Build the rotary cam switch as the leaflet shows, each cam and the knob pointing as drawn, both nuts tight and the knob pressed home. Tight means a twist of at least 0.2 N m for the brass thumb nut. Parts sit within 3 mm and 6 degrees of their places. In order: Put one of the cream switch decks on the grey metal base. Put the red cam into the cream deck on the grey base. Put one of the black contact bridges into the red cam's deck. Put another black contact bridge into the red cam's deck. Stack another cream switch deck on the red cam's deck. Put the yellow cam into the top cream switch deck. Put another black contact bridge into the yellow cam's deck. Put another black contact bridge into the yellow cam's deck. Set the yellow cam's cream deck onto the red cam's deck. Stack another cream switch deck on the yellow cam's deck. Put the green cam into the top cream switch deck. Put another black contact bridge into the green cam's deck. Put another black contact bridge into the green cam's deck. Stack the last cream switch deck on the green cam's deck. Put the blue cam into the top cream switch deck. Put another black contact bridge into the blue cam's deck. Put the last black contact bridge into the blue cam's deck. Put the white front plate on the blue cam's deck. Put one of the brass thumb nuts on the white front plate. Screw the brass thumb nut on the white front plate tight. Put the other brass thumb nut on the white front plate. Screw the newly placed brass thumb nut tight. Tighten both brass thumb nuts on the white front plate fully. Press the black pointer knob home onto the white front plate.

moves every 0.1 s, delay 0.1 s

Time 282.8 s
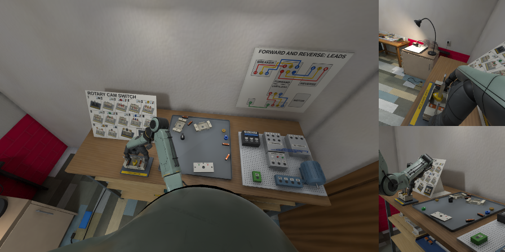C552 R425691343492592462402500521056t519505648i519607650m508552590r487548579e486657281

R502500500i501500500
R502500500
hold
Ri500499501
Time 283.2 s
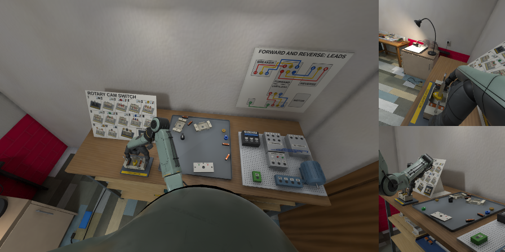C552 R425691343492592462402500521056t519505648i520608650m508552590r487548579e486657281

hold
Ri500498501
hold
R501501500
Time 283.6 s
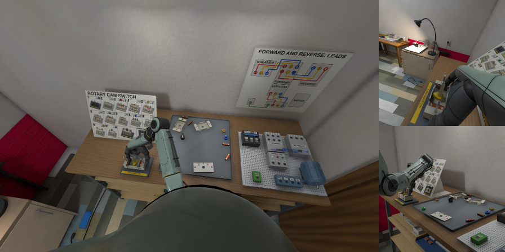C552 R425691343492592462402500521056t519505648i520608650m508552590r487548579e486657281

Ri499498500
R502501499
Ri499497499
R502501499
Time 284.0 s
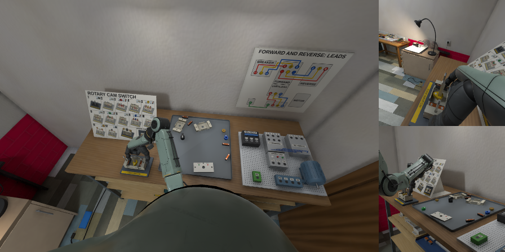C552 R426691343492592462402500521056t519505648i519608650m508552590r487548579e486657281

R503501500i500496500
Ri500495500
Ri500494500
R501501499i500493500
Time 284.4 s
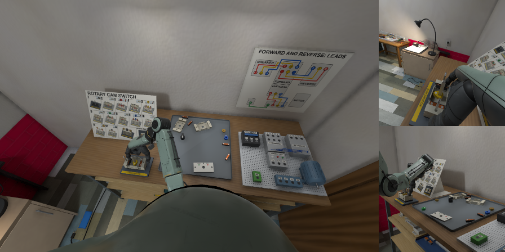C552 R426691343491592463402500521057t519505648i520609649m508552590r487548579e487657281

Ri500493501
Ri500493501
hold
Ri500493501
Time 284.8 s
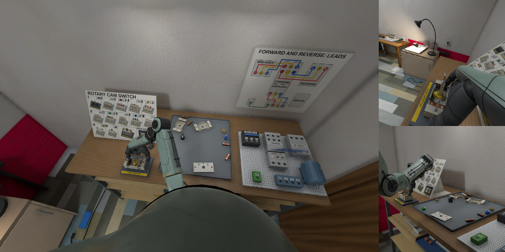C552 R426691343491592463402499521056t519505648i519608650m508552590r487548579e487657281

R501502499499500499500i500493501
Ri500492501
hold
R502502499
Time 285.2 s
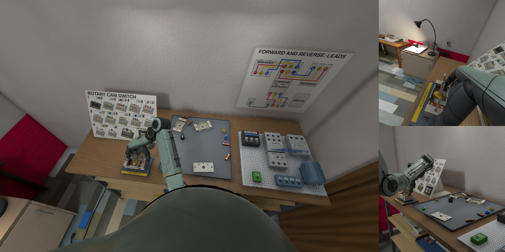C552 R426691343491592462402499521056t519505648i519608650m508552590r487548579e487657281

R503502499
Ri500492500
R502503500
R502504501
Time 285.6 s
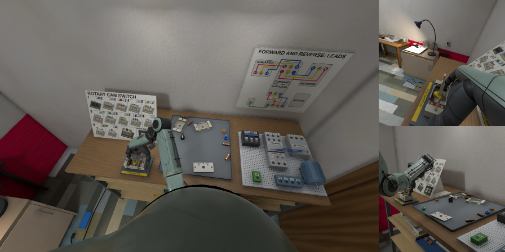C552 R426690343491592462402499521055t519505648i520606650m508552590r487548579e487657281

R501504502
R501505502i499498500
R500504502i499502500
R499502502i499506500
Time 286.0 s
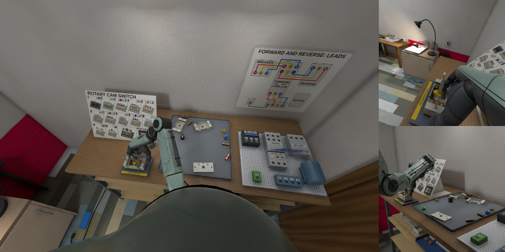C552 R427691344491592462402499521050t519505648i520596650m508552590r487548579e487657282

R499501501i499509500
R499502498i498512500
R498502496i498513499
R498502496i499515499
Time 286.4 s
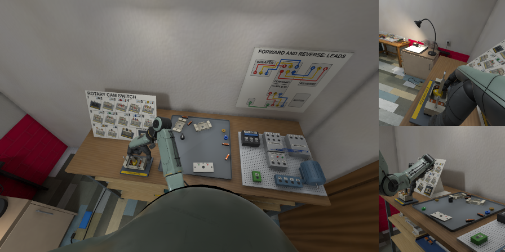C552 R427691343491592462402500521051t519505648i519597650m508552590r487548579e486657282

R497502496i500516499
Ri500517499
Ri501518499
Ri501518498
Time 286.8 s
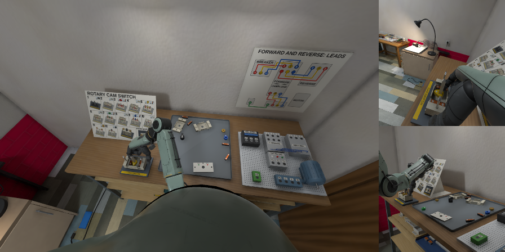C552 R427691343491592463402499522052t519505648i519601650m508552590r487548579e486657281

Ri501514498
Ri500499500
Ri500497501
Ri500495501
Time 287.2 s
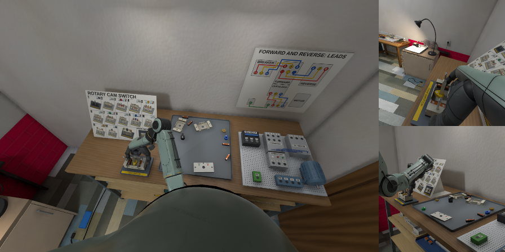C552 R427691342491592462402500521060t519505648i520616649m508552590r487548579e487657280

R500501501i500493501
R500501502i500492501
R501501503i499493501
R501501503i499493501
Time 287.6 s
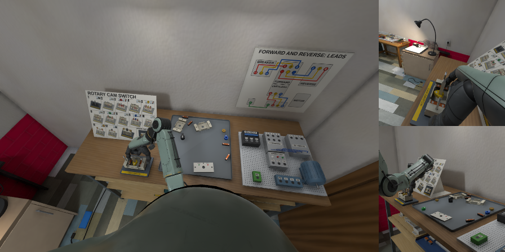C552 R427691343491592462402500521057t519505648i520610650m508552590r487548579e487657281

R501502502i499494501
R501502502i499495500
hold
hold
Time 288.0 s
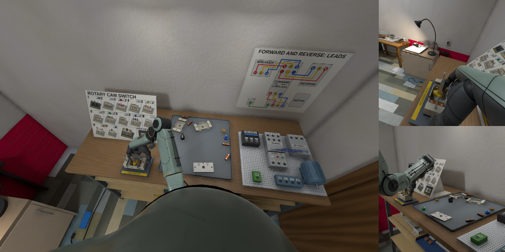C552 R427691344491592462402500521055t519505648i520605650m508552590r487548579e487657282

Ri499499500
hold
R501499500
R501497501i499499500
R502496501t500498500i499502500
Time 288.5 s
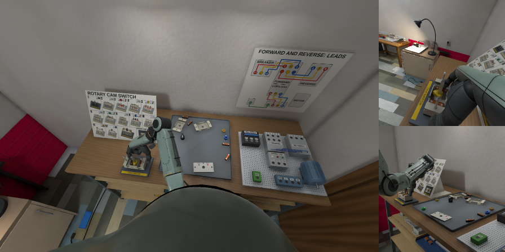C552 R427691343492592462402500521055t519505648i519605650m508552590r487548579e487657282

R504495500t500496500i500505500
R507496499t501498500i501503500
R510499499t501496500i501505500
R510501500500501500500t500494500i500507500
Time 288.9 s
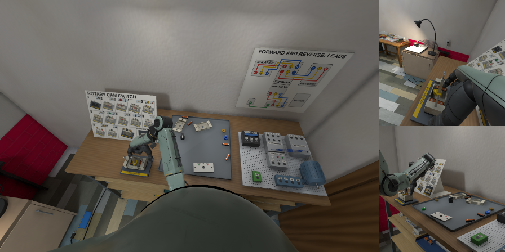C552 R430690343492592462402500521060t520502648i519609650m508552590r487548579e488657281

R508502500i500506500
R505503499
R502503499
hold
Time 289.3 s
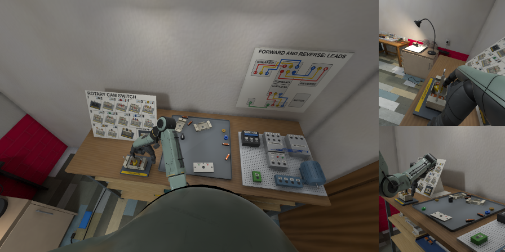C552 R432691343491592462403500522068t519497648i519615650m508552590r487548579e489657280

R500501500
hold
hold
Ri500501500
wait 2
R500502500
R500504500
R499505500i500501499
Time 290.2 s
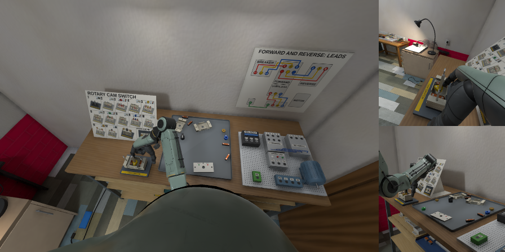C552 R432691343491592462402500522068t519496648i520615650m508552590r487548579e489657280

R499505499
R498505499
R496505500
R495504500
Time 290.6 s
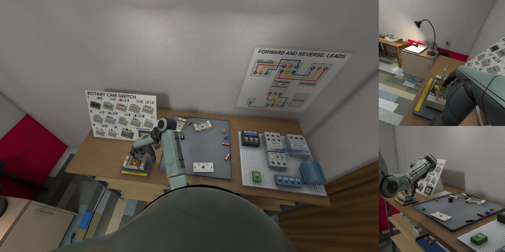C552 R432691344490592463403498522068t519496648i520615650m508552590r487548579e489657280

R494503500i499502500
R493502500
R493502500i499506499
R493503500i499508499
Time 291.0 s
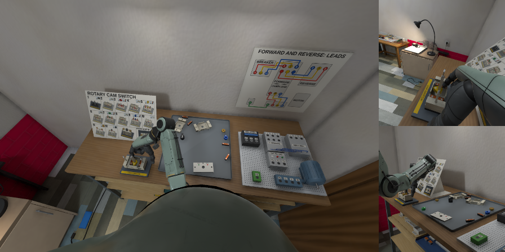C552 R430691344490592463403498522066t519496648i520610651m508552590r487548579e488657281

R493504500i499510499
R493502500i500502500
R495499501i500498500
Ri501497500
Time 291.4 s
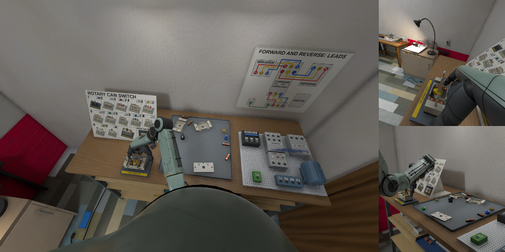C552 R428692344491592462402500522070t519496648i519618650m508552590r487548579e487657281

R499499500
hold
hold
R501499500
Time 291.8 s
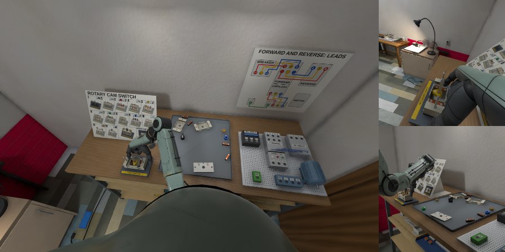C552 R427691344492592462402500522068t519496648i520615650m508552590r487548579e487657282

R503497500
R505496499
R507497499
R508499499
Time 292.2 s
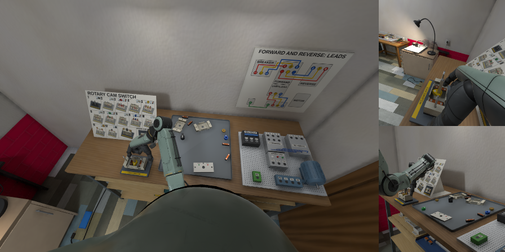C552 R428690344492592462402500522068t519496648i520615650m508552590r487548579e487657281

R508501499
R507504499
R505505499
R503505500
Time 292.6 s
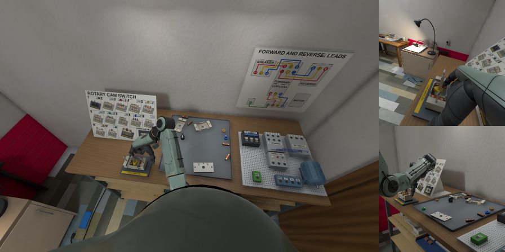C552 R432691343491592462403500522068t519496648i520615650m508552590r487548579e488657280

R501505500
R500506500i499498501
hold
R498506500
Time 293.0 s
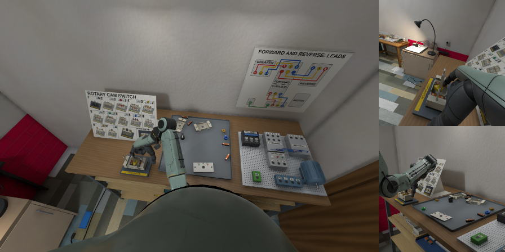C552 R432691344490592463402499522069t519496648i521617650m508552590r487548579e489657281

R496506500i498497500
R495505500
R494505500i497499499
R494504500
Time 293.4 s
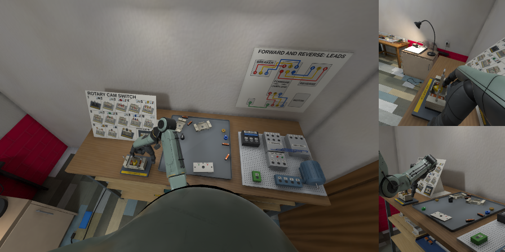C552 R431691344489592463403497522068t519496648i521614650m508552590r487548579e488657281

R494504500i497503499
R494504500i498505499
R494504501i498507499
R494504501i498509499
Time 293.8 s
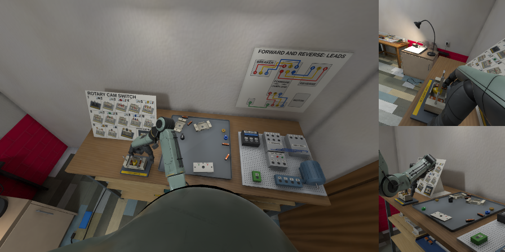C552 R429691344490592463402498522065t519496648i519609650m508552590r487548579e487657281

R494503500
hold
Ri501499500
R500499500
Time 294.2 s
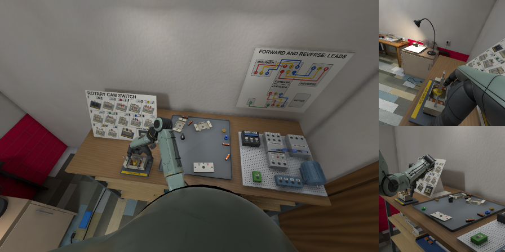C552 R428692344491592462402500522069t519496648i518617650m508552590r487548579e487657281

Ri501499500
Ri501499500
R501498500
R502496499
